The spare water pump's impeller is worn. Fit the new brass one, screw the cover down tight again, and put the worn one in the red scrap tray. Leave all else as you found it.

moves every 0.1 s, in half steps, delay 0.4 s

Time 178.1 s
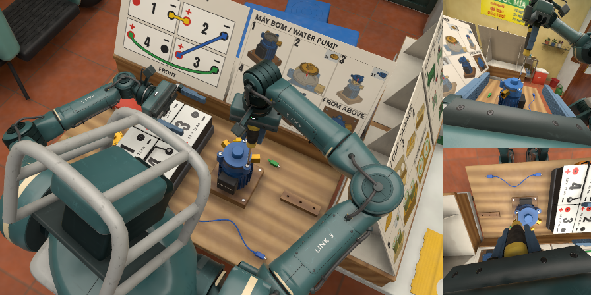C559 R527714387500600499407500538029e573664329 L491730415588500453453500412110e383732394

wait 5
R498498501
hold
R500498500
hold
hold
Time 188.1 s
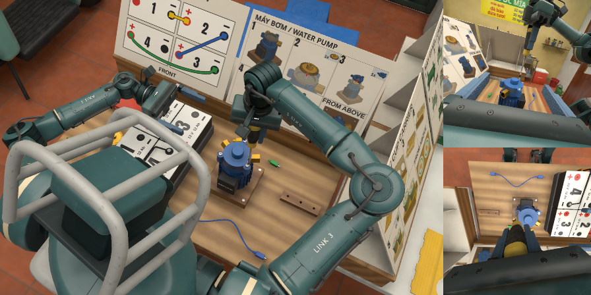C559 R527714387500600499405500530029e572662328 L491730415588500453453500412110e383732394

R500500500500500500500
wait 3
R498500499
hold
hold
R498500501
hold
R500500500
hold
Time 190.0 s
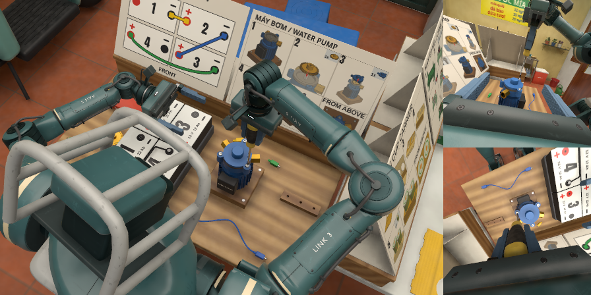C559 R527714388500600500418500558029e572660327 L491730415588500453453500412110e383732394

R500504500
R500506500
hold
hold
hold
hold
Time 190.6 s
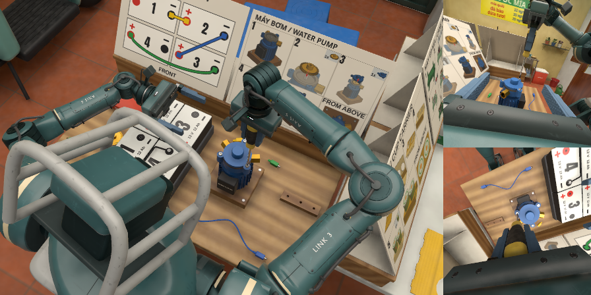C559 R527716388500600500418500558029e572661328 L490730415588500453453500412110e383732394

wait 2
R499508502
hold
R500508500500496500500
R500510500500478500500
R500510500500458500500
R500510500500448500500
R500508500500446500500
R502508501499444502500
R502508501499444502500
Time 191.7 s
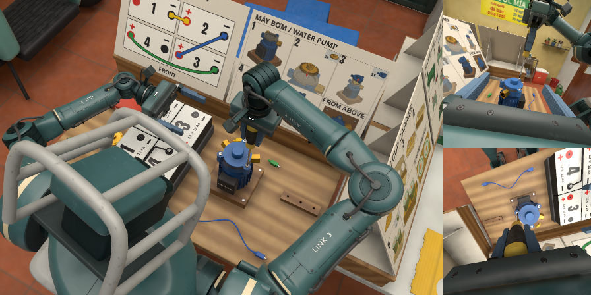C559 R527716388500600500410500544029e572662328 L490730415588500453453500412110e383732394

R500510500500444500500
R500508500500444500500
R500508500500444500500
R501508498500446500500
R500510500500446500500
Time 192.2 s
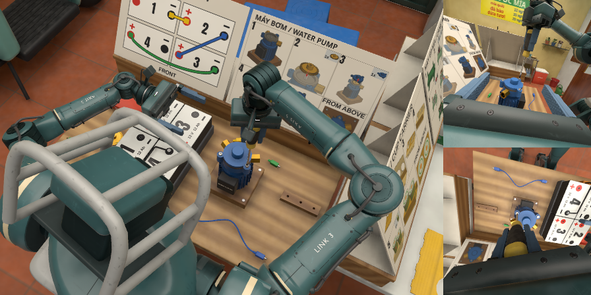C559 R527716388500600500400500496029e573665329 L490730415588500453453500412110e383732394

R503508503498444501500
R503508503498444501500
R500510500500444500500
R500508500500444500500
R500508500500444500500
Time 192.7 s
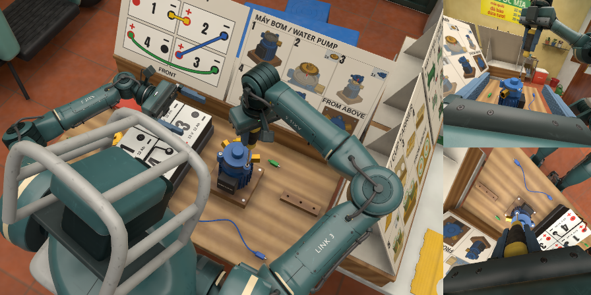C559 R527716388501600500414501449029e574668330 L490730415588500453453500412110e383732394

R501508498500446500500
R501510498500446500500
R501508498500444500500
R499508502498444499500
R499510502498444499500
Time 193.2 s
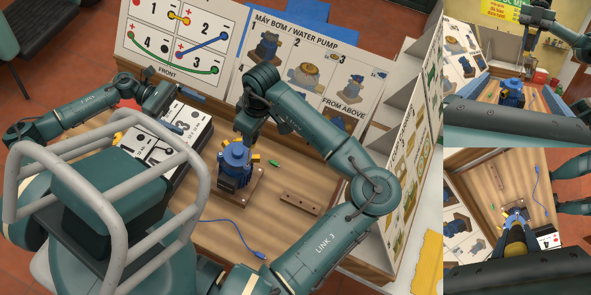C559 R527716388501600501449501414029e574670330 L490730415588500453453500412110e383732394

R503510503498444501500
R504508499499444502500
R501508498500446500500
R500510500500446500500
R499508502498446499500
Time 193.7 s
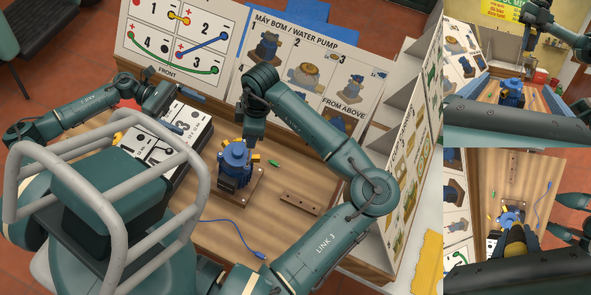C559 R526716388501600501493501400029e575672331 L490730415588500453453500412110e383732394

R499508502498444499500
R501510498500444500500
R501510498500444500500
R501508498500444500500
R499508502498446499500
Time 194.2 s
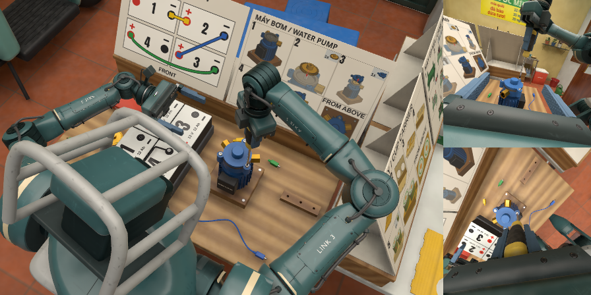C559 R527716388501600501541500409029e575674332 L490730415588500453453500412110e383732394

R499508502498450499500
R500500500
R504498499499494502500
R504498499499506502500
R500498500500508500500
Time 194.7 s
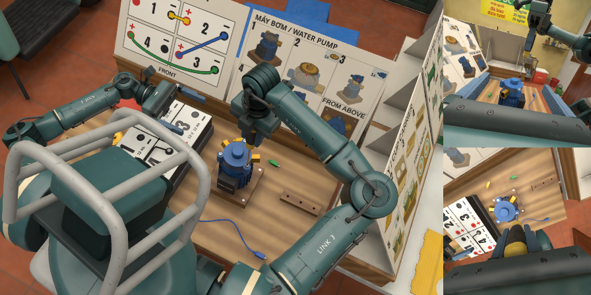C559 R526716388501600501580500439029e575676332 L490730415588500453453500412110e383732394

R498496499
hold
R500494500
R500494500
hold
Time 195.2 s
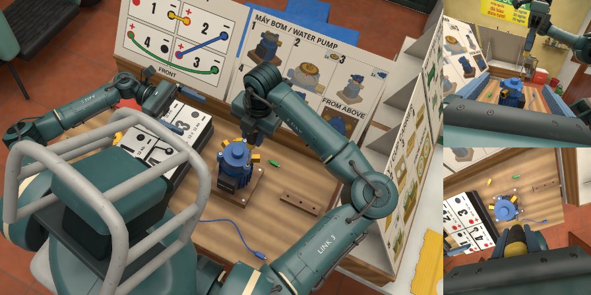C559 R527715388500600501582500442029e575677332 L491730415588500453453500412110e383732394

hold
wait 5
R500500500500520500500
R500500500500554500500
R500498500500576500500
R499498502500584500500
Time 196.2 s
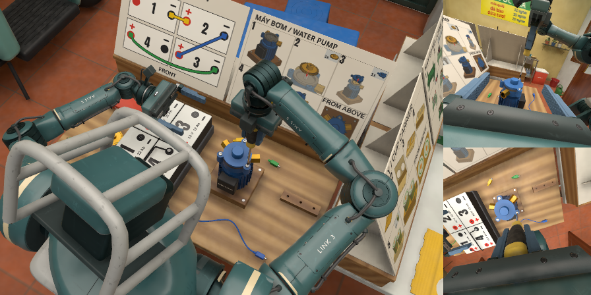C559 R527714387500600501582500442029e575676332 L491730415588500453453500412110e383732394

R501500498502588501500
R501500498502588501500
R500500500500586500500
R498498499500586500500e497482497
R498500499500588500500
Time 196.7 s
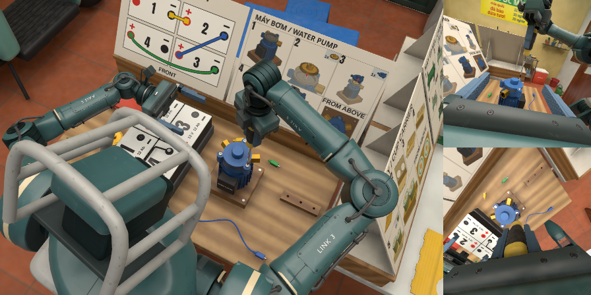C559 R527714388501600500538500407029e575675332 L491730415588500453453500412110e383732394

R499498502500586500500
R502500501499588502500
R501498498502588501500
R502500501500586500500
R500500500500586500500e497482495
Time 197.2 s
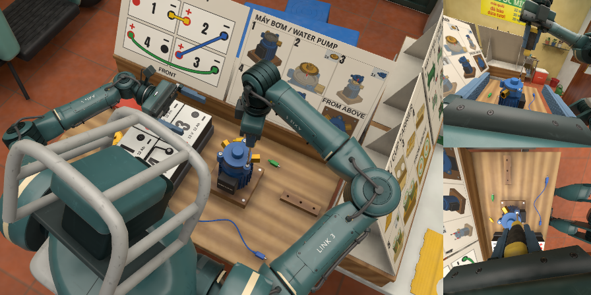C559 R527714387501600500467501406029e575672331 L490730415588500453453500412110e383732394

R498500499500586500500
R500498500500586500500
R500500500500588500500
R500500500500586500500
R498500499500588500500
